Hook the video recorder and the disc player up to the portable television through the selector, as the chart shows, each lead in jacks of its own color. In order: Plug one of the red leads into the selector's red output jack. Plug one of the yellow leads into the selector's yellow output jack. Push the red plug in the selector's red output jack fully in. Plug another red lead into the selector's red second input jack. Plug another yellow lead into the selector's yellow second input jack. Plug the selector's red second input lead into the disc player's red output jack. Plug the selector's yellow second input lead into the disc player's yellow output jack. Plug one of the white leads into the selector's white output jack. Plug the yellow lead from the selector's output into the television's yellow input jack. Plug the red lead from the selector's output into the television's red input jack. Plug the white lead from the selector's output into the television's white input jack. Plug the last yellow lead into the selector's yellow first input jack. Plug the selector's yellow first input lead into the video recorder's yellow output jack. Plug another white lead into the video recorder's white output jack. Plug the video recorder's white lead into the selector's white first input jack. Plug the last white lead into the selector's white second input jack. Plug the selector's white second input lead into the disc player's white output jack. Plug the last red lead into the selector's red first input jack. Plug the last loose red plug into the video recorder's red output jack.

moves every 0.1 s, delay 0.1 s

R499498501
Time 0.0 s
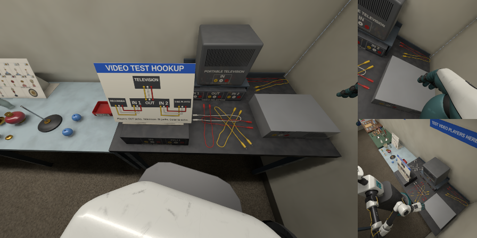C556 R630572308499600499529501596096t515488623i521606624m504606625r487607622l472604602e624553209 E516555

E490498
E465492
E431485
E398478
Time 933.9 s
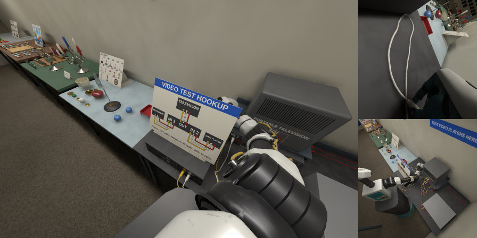C546 R559663415511592536406498533002t514533624i516555626m507545566r490542558l479541553e578596314 E462545

hold
hold
R500498498
hold
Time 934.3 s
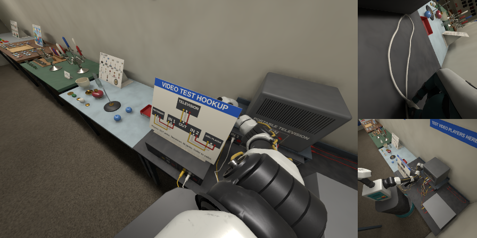C546 R559663415511592536406498533002t514533624i516555626m507545566r490542558l479541553e578596314 E462545

hold
hold
Rt501503499i501497499
Rt500499500i500499500
Rt500498500i500502500
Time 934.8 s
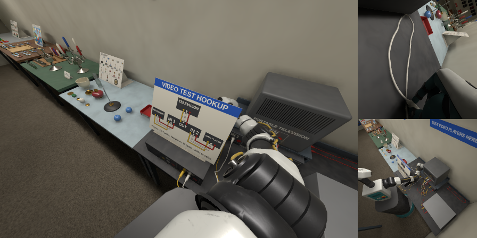C546 R559663414511592536406498533002t514533624i516555626m507545566r490542558l479541553e578596314 E462545

Rt500496500i499504500
Rt501495500i499509499m500500502r500500502l500500502
Rt501497500i499507500m500499505r500498503l500499504
Rt501501500r500498504
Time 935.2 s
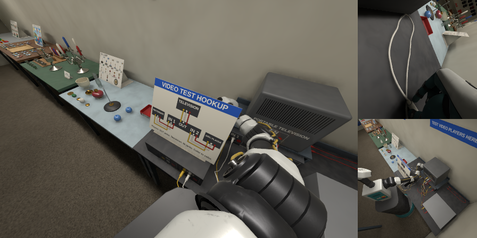C546 R559663414511592536406498533008t514529624i516560626m507545567r490542559l479541554e578596314 E462545

Ri500501500m500499504r500499504l500498503
Rm500499503r500500504l500499503
Ri500499500m499500502r500500502
Rm499501502r500500502
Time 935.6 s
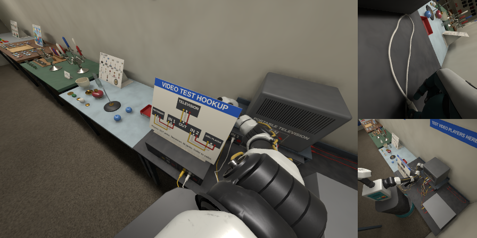C546 R559663414511592536406498533009t514530624i515564626m507543572r490540564l478539558e578596314 E462545

hold
Rm500500501
hold
hold
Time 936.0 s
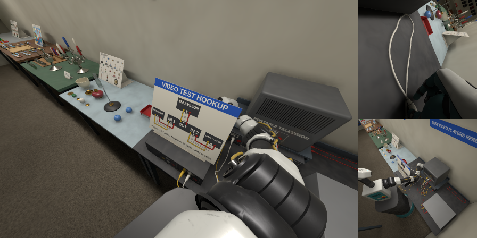C546 R559663414511592536406498533009t515530624i515563626m506544574r490540566l478539559e578596314 E462545

R500495498
R500492498
R500489496501501499500
R498489492501502499500
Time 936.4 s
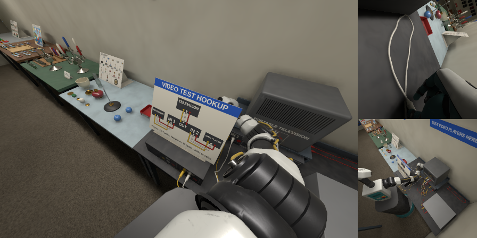C546 R559662414511592537406498533009t515530624i515563626m506543574r490540566l478539559e579595314 E462545

R497491488502504498500
R495494486503505498500
R494496485504506498500
R493495485504506499500
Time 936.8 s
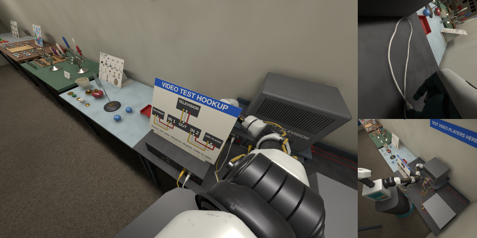C546 R558660411515591538407500537009t515530624i515563626m506543574r490540566l478539559e586591309 E462545

R493496486503505499500
R493496488502504499500
R494497491502503499500
R496497493
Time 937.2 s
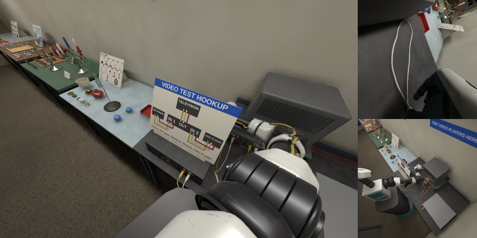C546 R556659406520589541410500544009t515530624i515563626m506543574r490540566l478539559e592587305 E462545

R498498495501501500500
hold
hold
hold
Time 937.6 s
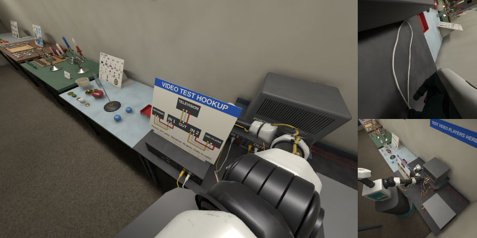C546 R555658405520588542411499545009t515530624i515563626m506543574r490540566l478539559e594586304 E462545

hold
hold
R499499498
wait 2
R499498499
hold
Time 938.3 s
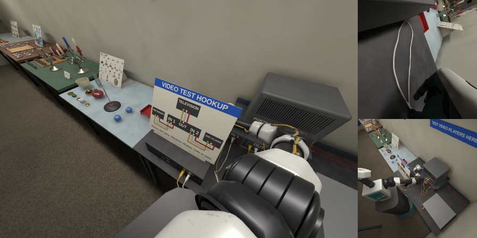C546 R555659405520589542411499545009t515530624i515563626m506543574r490540566l478539559e593587304 E462545

hold
R499500499500498500500t501503499i501495499
R498502499500495500500t501508498i501491497m500500498r500500498l501500499
R498504500501491499500t500503499i500497499m500501500r501500500l501500500
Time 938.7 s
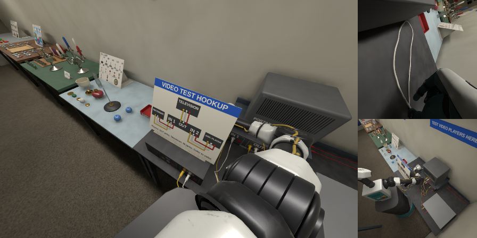C546 R555659405520589542410499544005t515532624i516560625m506543574r490540566l478539559e593587304 E462545

R498506500501489499500t500505499i500496499m500500499r500500499l500500499
R498508499501490500500t501507498i501493498m500500497r500500497l500500497
R498509499501494500500t501508498i501491497l501500497
R499507499500497500500t500495502i499507502m500500502r500500502l500500502
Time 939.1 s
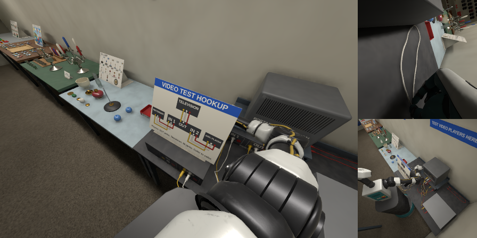C546 R554663405514588545405499532000t516539622i517552623m506544571r490540563l479539557e591589305 E462545

R499504499m500500502r500500502l500500503
Rt499494502i498509503m500500502r500500502l500500502
Ri499508502m500500501r500500501
hold
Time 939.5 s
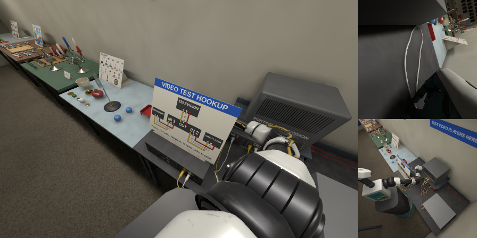C546 R554664406514588546405499530002t515534624i516557625m506544573r490540565l479539559e590591306 E462545

Ri499508501
hold
Ri499507502
Ri499506502
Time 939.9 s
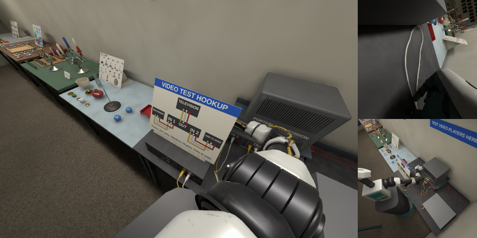C546 R554664406514588546405499530005t515533625i516560625m506544574r490540566l479539559e590591305 E462545

hold
Rt500506500i500497501
Ri500495500
Rt500506500i501493500
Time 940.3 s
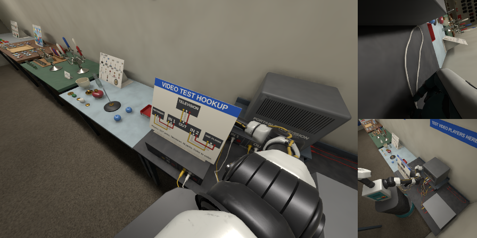C546 R554664406513588546405499530001t515536625i516559626m506544574r490540566l479539559e590591306 E462545

Rt500505500i501492499
Rt500505500i501492499
Rt500506500i501492498
Rt500505500i501492498
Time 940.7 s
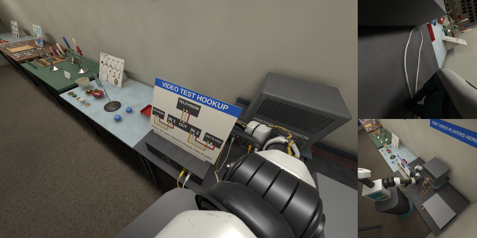C546 R554664406513588546405499530000t515541625i516554626m506544574r490540566l479539559e590591306 E462545

Ri501496499
Rt501508497i502489496m500500499r500500499
Rt501515495i503483494m500500497r500500497l500500498
R501501498t502520492i504477490l501500497
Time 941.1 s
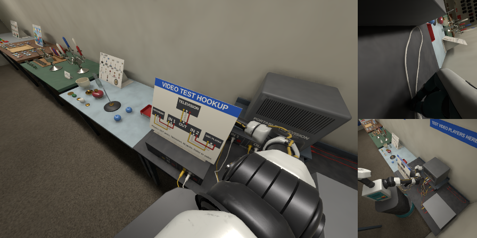C546 R554664406513588546405499530000t515543625i516554626m506544573r490540565l479539559e590591306 E462545

Rm500500497r500500497
Rm500500497r500500497l501501497
Rm500500497r500500497
Rm500500497r500500497l500500498
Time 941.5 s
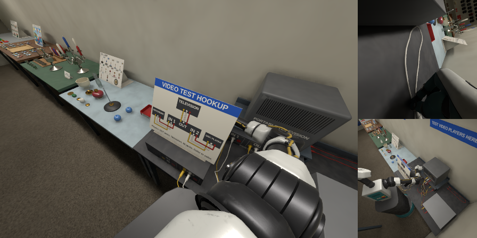C546 R554664406513588546405499530000t514545625i517553626m506544569r490540561l480539555e590591306 E462545

Rm500500497r500501497l500500498
Rm500500497l500500498
Rm500500497r500501498l500501498
Rm500500497r500501498
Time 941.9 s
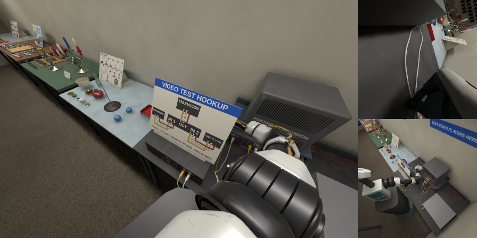C546 R554664406513588546405499530000t514545625i517553626m506544565r490541558l479540553e590591306 E462545

Rm500501498l500501499
Rr499501499l500501499
Rr499501499
Rr500501499
Rl500501500
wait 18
R501498498t503518493
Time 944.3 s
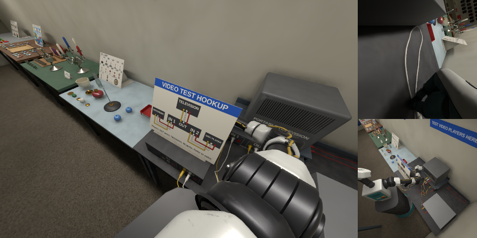C546 R554664406513588546405499530000t514545625i517553626m506545563r490543556l478542551e590591306 E462545

R500495498t502511496i502485494m500500502r500499502l500499501
R500491499t502497499i500499498m500500506r500498507l501498505
R500488502499502500500t501489499i498510500m500497509r500498505
R503488506498505501500t501489500m500499508r500499503l500499503
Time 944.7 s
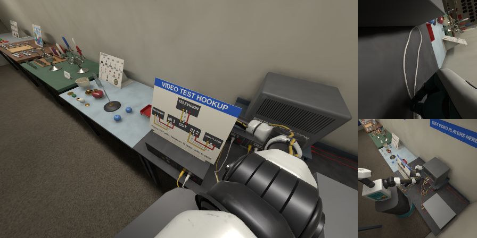C546 R554662405514588545405499530000t515542625i517554625m506544567r490541560l479540554e591590305 E462545

R505492510497507502500t500491500m500500505r500500502l500500502
R506494513497508502500i500503500r500500502
R506495513496508502500r500500502l500500502
R507495512496508501500r500500502l500500502
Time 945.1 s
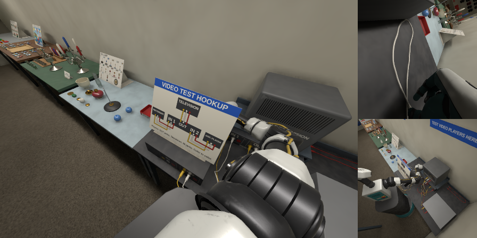C546 R557660410515590540408498539007t515532624i515562626m506544574r490540563l479540557e589590307 E462545

R507496511496508501500r500500502
R506497510496507501500r500500502l501499502
R504496509497506502500
R503496506498505501500
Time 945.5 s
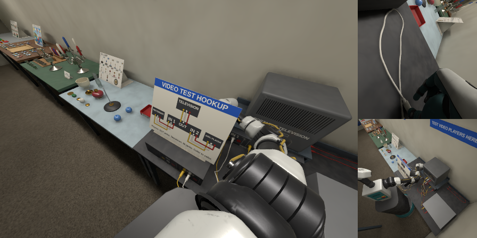C546 R560659414517593533413499549007t515531624i516562626m506544574r490540566l479539559e584594310 E462545

R502497504498503501500
R501498501499502500500
R499498500
hold
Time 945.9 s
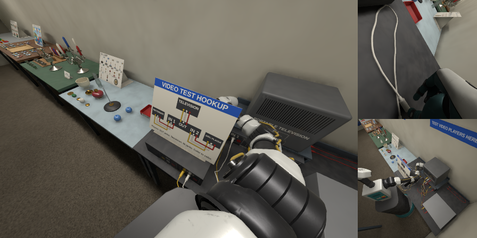C546 R561659416517594530415499552007t515531624i516562626m506544574r490540566l479539560e580595312 E462545

hold
hold
R498498497500503500500t500498500i499502500
R497499496500506500500
R495499494500509500500
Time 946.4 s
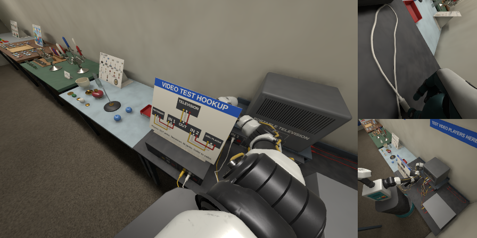C546 R560659416518594530415499553008t515531624i515563626m506544574r490540566l479539560e581595312 E462545

R494499493500511500500
R493500493500513500500
R493501493500515500500
R492502492499516500500
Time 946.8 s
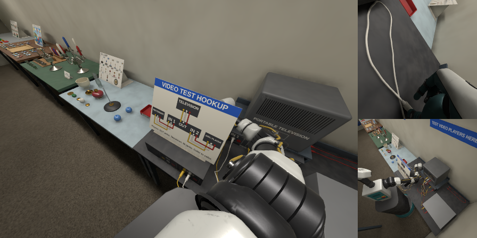C546 R559659414522594527424499565010t515529624i515564626m506544574r490540566l479539560e582597309 E462545

R492501492499515500500
R493503493500512500500
R496504495500508500500
R498505497500504500500
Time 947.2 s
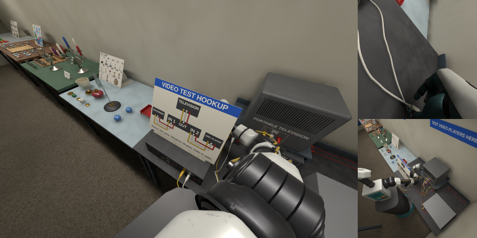C546 R556661411526594521439499579010t515529624i515564626m506544574r490540566l479539560e581602306 E462545

R499503499
hold
hold
hold
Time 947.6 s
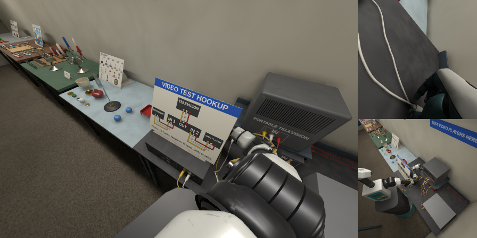C546 R556663411527594520441499581010t515529624i515564626m506544574r490540566l479539560e579604305 E462545

R500500498
R500502497
R501503497
R500502498
hold
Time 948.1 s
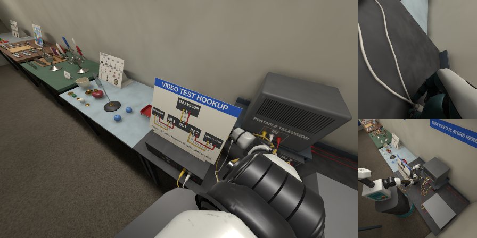C546 R556664410527594520441500581010t515529624i515564626m506544574r490540566l479539560e579605305 E462545

R499501499
hold
hold
hold
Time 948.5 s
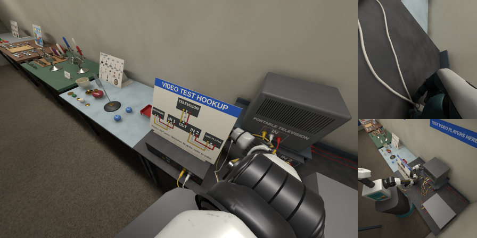C546 R556664411527594520441499581010t514529624i515564626m506544574r490540566l479539560e578605305 E462545

Rt501505500i501495500
hold
Rt501506500i501494500
Rt500505500i501492499
Rt500504500i501492499
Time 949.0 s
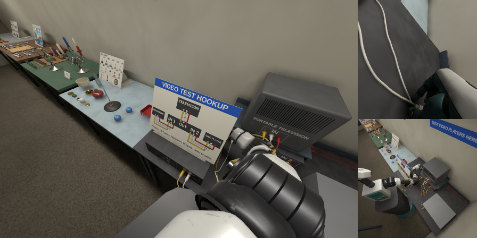C546 R556664411527594521441499581004t515534624i515561626m506544574r490540566l479539560e578605305 E462545

Rt500504500i501492499
Rt500505500i501493499
hold
Rt500505500i501493499
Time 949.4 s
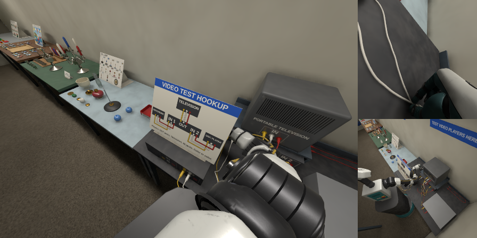C546 R556664411527594521441499581000t515539625i516556626m506544574r490540566l479539560e579605305 E462545

Rt500506499i501493498
Rt500507499i501492498
Rt500504499i501495499
Rt501509496i502488496m500500499r500500499l500500499
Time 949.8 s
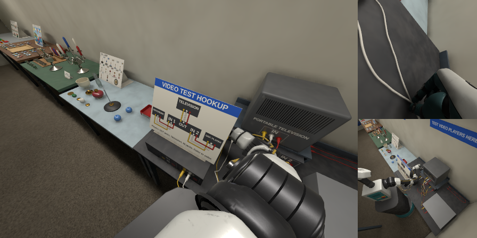C546 R556664411527594521441499581000t515541625i516556627m506544574r490540566l479539560e579605305 E462545

Rt502516494i504481493m500500497r500500497l500500497
Rt502520492i504478491
Rm500500497r500500497l501500497
Rt500514494i497484493m500500497r500500497
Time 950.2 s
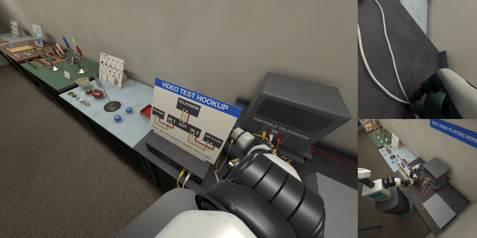C546 R556664411527594521441499581000t517543624i522553626m506544571r490540564l479539557e579605305 E462545

Rt502508497i500490496m500500497l500500498
Rt503507498i502490497m500500497r500501498l500501498
R500499499m500500499
R500498499l500501500
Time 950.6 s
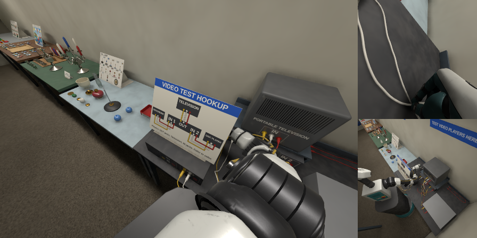C546 R556664411527594521441499581000t513543624i516553626m506544568r491540561l479539555e579605305 E462545

R500495499m500500501r499500500
R500492498r499500501
R499489499
R499486499r500501500
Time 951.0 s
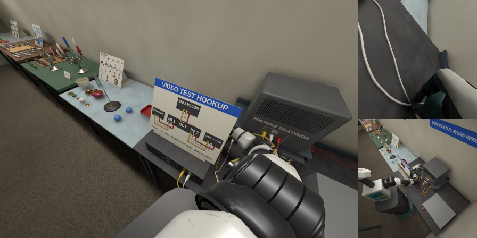C546 R556663410527594520441500581000t513542624i517552626m506544568r490541560l479540555e580604305 E462545

R500484500m500500499r500501499l500500499
R501483500m500500498r500501498
R500483499l500500498
R500484499m500501498r500500498
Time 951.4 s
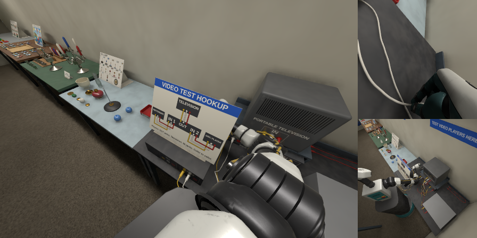C546 R556658411527594520441500581000t513542624i517552626m506544567r490542560l479540554e582601306 E462545

R499487499
R499491499
hold
Rr500501500l500501500
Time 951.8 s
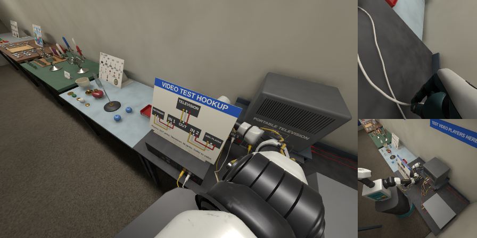C546 R556653411527594520441499581000t513542624i517552626m506545565r490542558l478540553e585597306 E462545

hold
hold
R500493500499501501500
R501487501498501501500
R502480502496501501500
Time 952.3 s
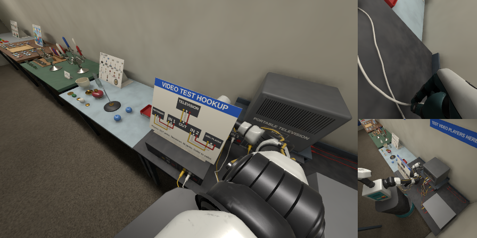C546 R556653411527594519442500581000t513542624i517552626m506545565r490542558l478541553e585596307 E462545

R502477502494502502500
R502473502493502502500
R502471501493501502500
R501470499493500502500
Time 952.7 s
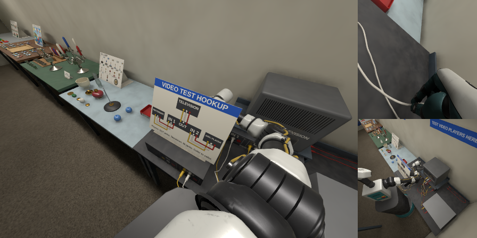C546 R557645412525596512444504582000t513542624i517552626m506545565r490542558l478541553e587590310 E462545

R500470499494500502500
R500469498494500502500
R499469496494499503500
R498467496494499503500
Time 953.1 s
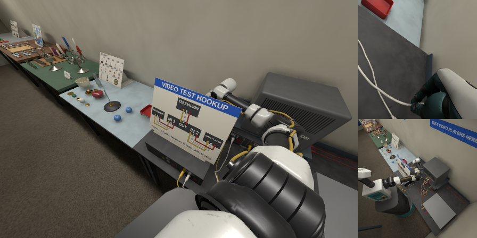C546 R557634411522597504443510582000t513542624i517552626m506545565r490542558l478541553e588581314 E462545

R497468495494498502500
R496469495495497502500
R495471494495497503500
R494471494496496503500
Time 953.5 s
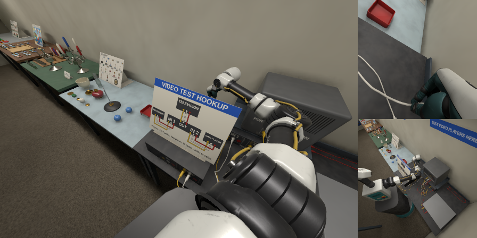C546 R556622410519598497441514579000t513542624i517552626m506545565r490542558l478541553e589573316 E462545

R494472494497496503500
R495474494498496502500
R496478495498497502500
R497483495498497501500
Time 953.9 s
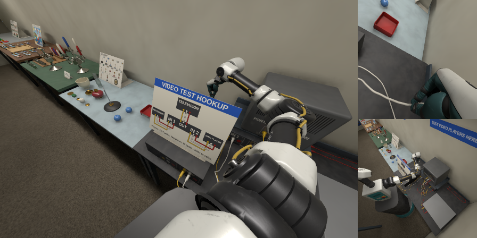C546 R554611408515599493436515575000t513542624i517552626m506545565r490542558l478541553e589569318 E462545

R497487496498498501500
hold
hold
hold
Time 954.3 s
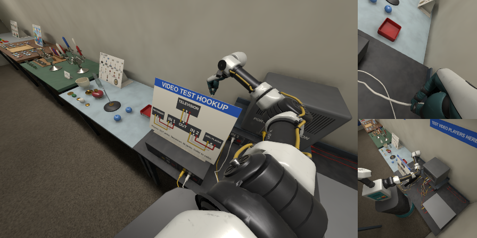C546 R553606407514599491434516573000t513542624i517552626m506545565r490542558l478541553e587569319 E462545

R500498498
hold
R499494498501499500500
R497488497501497501500
R497480496500496502500
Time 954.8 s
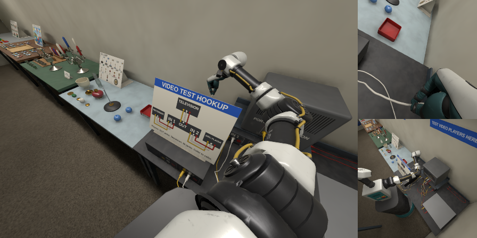C546 R553606407514599491433516573000t513542624i517552626m506545565r490542558l478541553e588569319 E462545

R497473496500495503500
R496468495500494503500
R496465494501492503500
R496464493502491503500
